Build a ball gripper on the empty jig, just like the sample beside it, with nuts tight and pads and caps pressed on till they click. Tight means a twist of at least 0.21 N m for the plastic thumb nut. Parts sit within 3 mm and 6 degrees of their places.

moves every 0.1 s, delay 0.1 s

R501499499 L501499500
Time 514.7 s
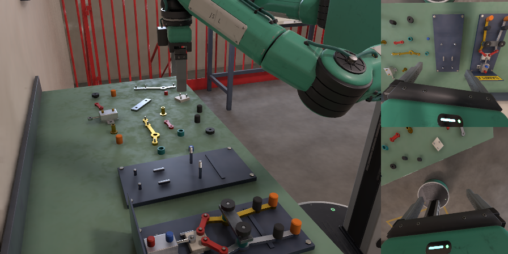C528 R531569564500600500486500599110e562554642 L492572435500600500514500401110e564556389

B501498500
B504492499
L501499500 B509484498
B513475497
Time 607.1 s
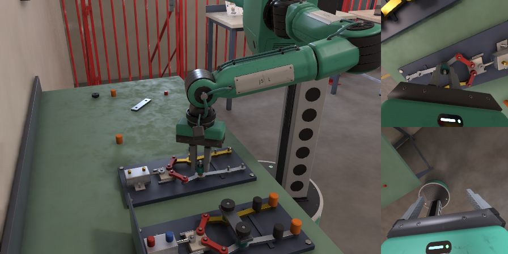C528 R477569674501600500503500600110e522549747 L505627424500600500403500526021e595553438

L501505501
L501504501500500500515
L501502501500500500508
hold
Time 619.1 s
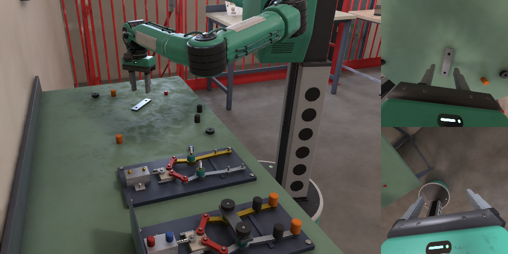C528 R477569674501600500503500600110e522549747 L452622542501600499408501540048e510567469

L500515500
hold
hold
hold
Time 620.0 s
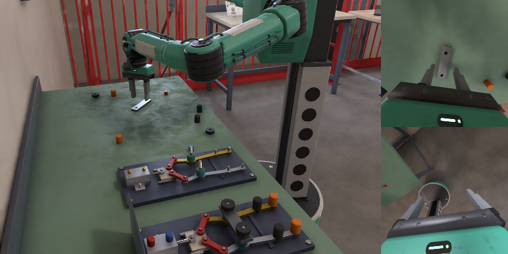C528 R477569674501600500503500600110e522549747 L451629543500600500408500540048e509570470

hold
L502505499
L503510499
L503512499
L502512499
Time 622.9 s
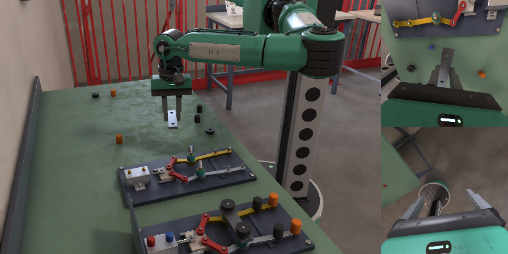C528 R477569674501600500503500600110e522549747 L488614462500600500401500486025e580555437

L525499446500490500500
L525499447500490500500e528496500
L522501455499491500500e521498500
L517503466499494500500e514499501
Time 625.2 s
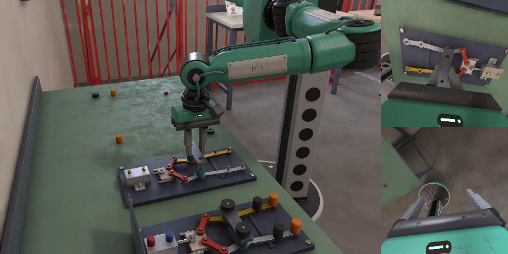C528 R477569674501600500503500600110e522549747 L502620432500600500405500467025e594552438

L501505500
L500504500
L500504500
L501504501
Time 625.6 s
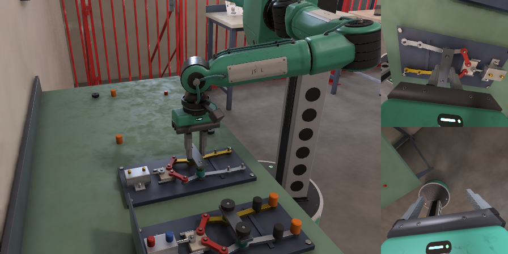C528 R477569674501600500503500600110e522549747 L502622432500600500405500467025e594552438

L501503501
L501502500
L501502499
L501501501
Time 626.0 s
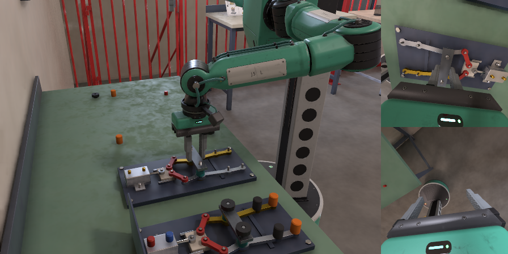C528 R477569674501600500503500600110e522549747 L502624432500600500405500467025e594552438

L501501502
L501501503
hold
L501499501
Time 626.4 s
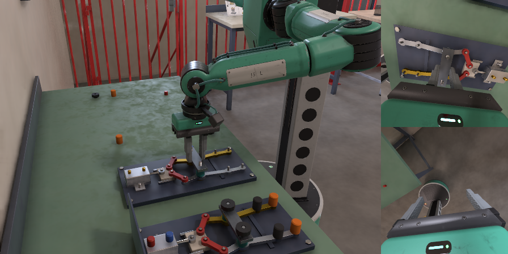C528 R477569674501600500503500600110e522549747 L502625433500600500405500467025e594552438

L501500500
L501501500
L501501500
L501500500
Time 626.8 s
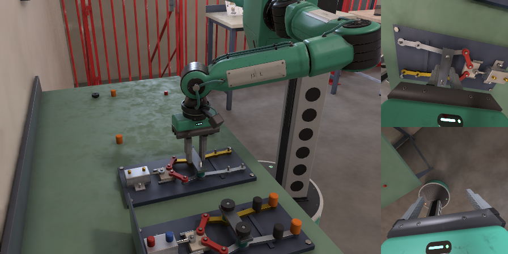C528 R477569674500600500503500600110e522549747 L502626432500600500405500467025e593552438

hold
hold
L501500500500500500515
L501500500500500500508
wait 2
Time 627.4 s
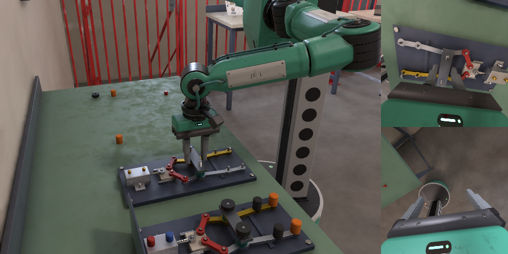C528 R477569674501600500503500600110e522549747 L502626432500600500405500467033e593552438

L501492501
L501480501
L502474506500496500519
L504477515500490500500
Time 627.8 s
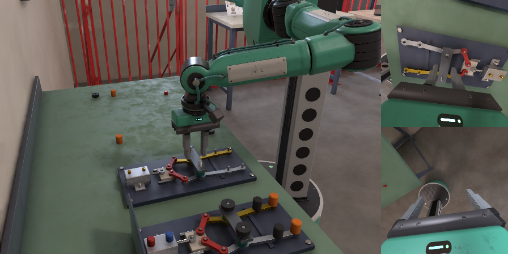C528 R477569674501600500503500600110e522549747 L502620433500600500406500465038e595552438

L506485525500480500500
L508492534500470500500
L509497540500465500500
L509499540500463500500
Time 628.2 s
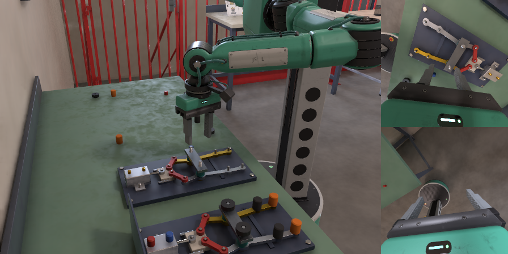C528 R477569674501600500503500600110e522549747 L504616444500600500423500437052e597551438

L509500539500462500500
L511500538501462500500e500504499
L511499539501462500500
L511499539501462500500
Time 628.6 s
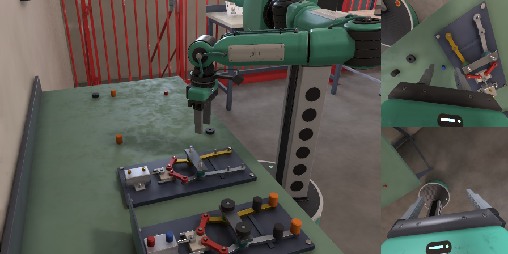C528 R477569674501600500503500600110e522549747 L508616461500600500468499405052e598551438

L511501539501463500500
L510502538500463500500
L509505535500463500500
L508509532501463500500
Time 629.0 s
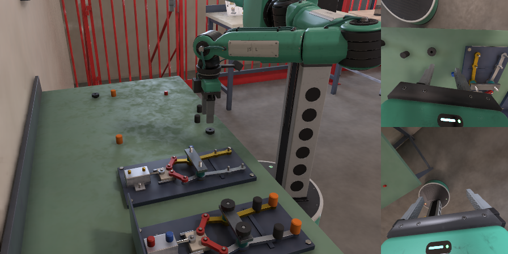C528 R477569674501600500503500600110e522549747 L512617478500600499524499403052e596551438

L507514526501464500500
L505519518500466500500
L504521512500473500500
L502520506501484500500
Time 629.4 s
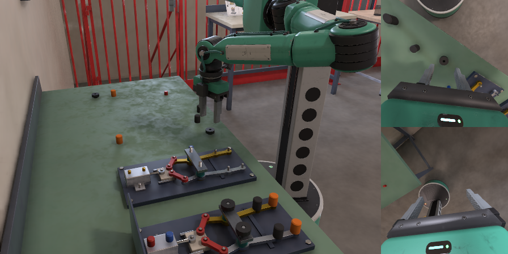C528 R477569674501600500503500600110e522549747 L514624487500600499569499427052e591553437

L501514502501493500500
L501506501
hold
hold
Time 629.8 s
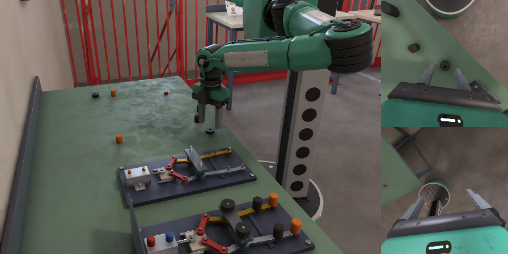C528 R477569674501600500503500600110e522549747 L514629488500600500576500435052e589553437

hold
L501504500
L501510500
L501513500
L501512500
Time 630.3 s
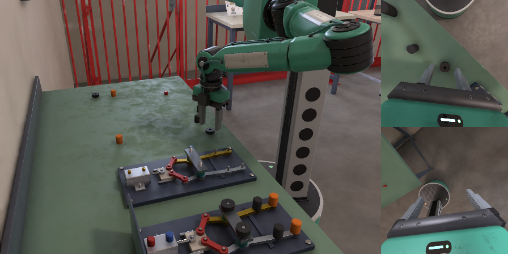C528 R477569674501600500503500600110e522549747 L514631489500600500576500435052e589553437

L501508500
L502504500500500501460
L502502500500500501460
L501500500500500500460
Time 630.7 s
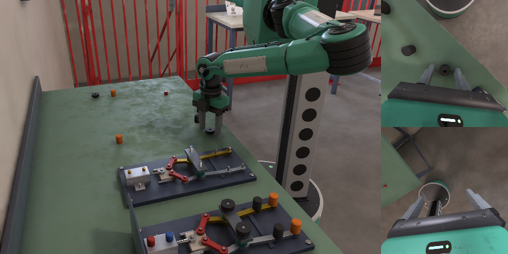C528 R477569674501600500503500600110e522549747 L514635488500600500576500434052e588554437

hold
hold
L501499500499500500460
L501499500499500500471
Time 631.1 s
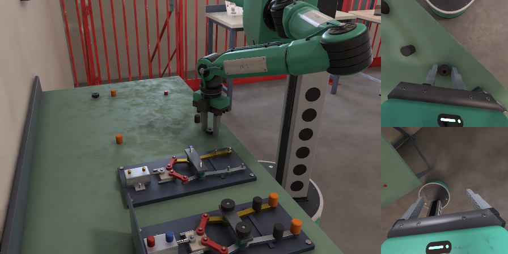C528 R477569674501600500503500600110e522549747 L514636488500600500576500435029e588554437

hold
L501498500
L501489500500498501500
L500478498500494501500
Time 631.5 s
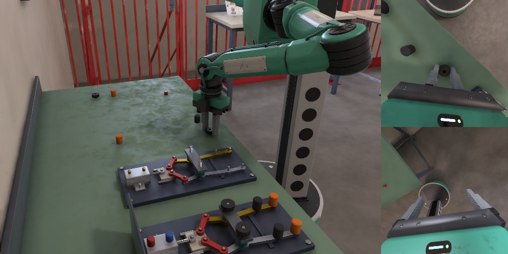C528 R477569674501600500503500600110e522549747 L514635488500600500576500435029e588554437

L500468491500484500500
L499463484501473500500
L496465472500466500500e517498501
L494470461500463500500e516500502
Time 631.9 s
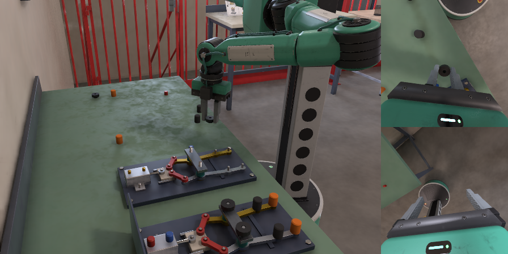C528 R477569674501600500503500600110e522549747 L514621483499600500592501460029e593552438

L493479453500462500500
L493486449500462500500
L493494450500463500500
L492497449499462500500
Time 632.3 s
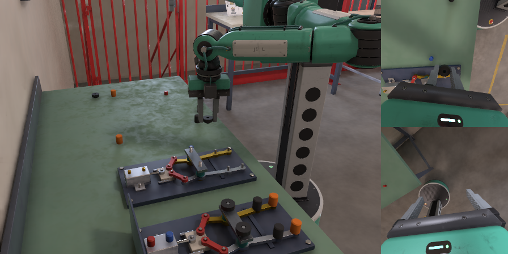C528 R477569674501600500503500600110e522549747 L511613462500600500599500516029e600551439

L491499450499463500500
L491499450499463500500
L493499451499463500500
L495499454499464500500
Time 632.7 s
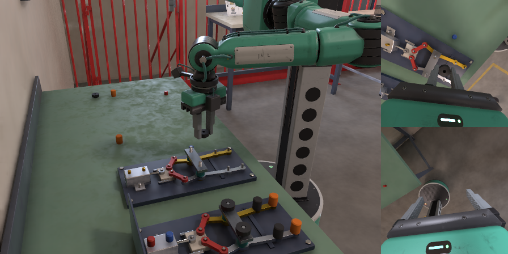C528 R477569674501600500503500600110e522549747 L507613438500600501570499571029e600550439

L496500461499471501500
L496502470499481501500
L497509483499490500500
L499514495
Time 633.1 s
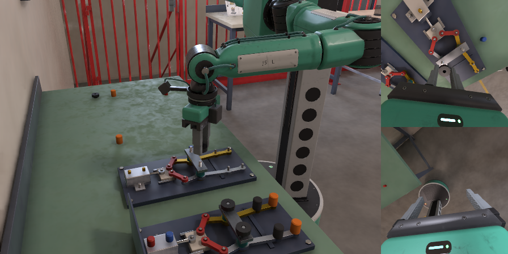C528 R477569674500600500503500600110e522549747 L505614424500600500544500590029e598551438

L500510500
hold
hold
hold
L501500501
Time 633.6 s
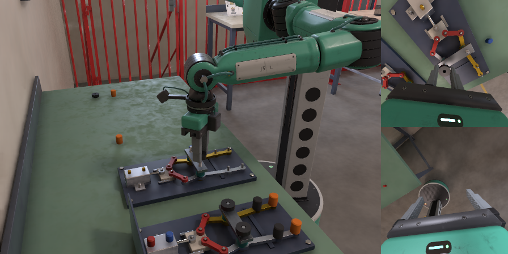C528 R477569674501600500503500600110e522549747 L505618424500600500544500590029e596551438

L501502501
L501503501
L501502501
L501502501
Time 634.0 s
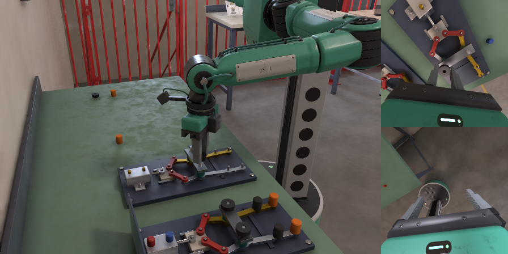C528 R477569674501600500503500600110e522549747 L505619424500600500544500590029e596551438

L500501501
L500501500
L501501500
L502501500
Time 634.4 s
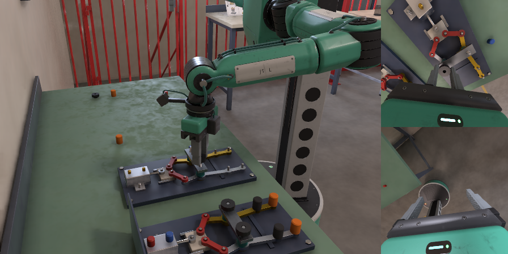C528 R477569674501600500503500600110e522549747 L505620424500600500544500590029e596551438

L502501500
L501502501
L501503501500499500500
L500503500
